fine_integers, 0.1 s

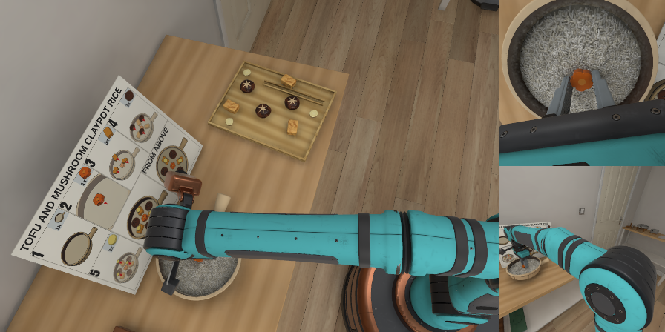R 744 96 68, 1 -1 -100, 98 22 1, 31. Camera 528 192 898, 17 -37 -91, -97 -25 -8
74424,9596,6775,19599,24430,15,3124

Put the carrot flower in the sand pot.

74418,9631,6745,19599,24427,28,4424
